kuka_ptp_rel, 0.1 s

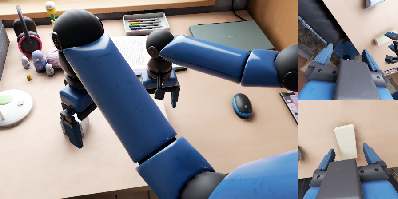R joints -5 18 68 -2 -85 50, 556 -197 833, 0 0 -100, -70 -71 0, 90. L joints -15 21 96 1 -116 15, 544 70 1016, 0 1 -100, 0 -100 -1, 94. Torso joints 790. Camera 232 330 1512, 38 -57 -73, -82 -58 2

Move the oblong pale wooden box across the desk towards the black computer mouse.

L: PTP_REL {A1 0.05, A2 0.00, A3 -0.01, A4 0.02, A5 0.01, A6 -0.03}
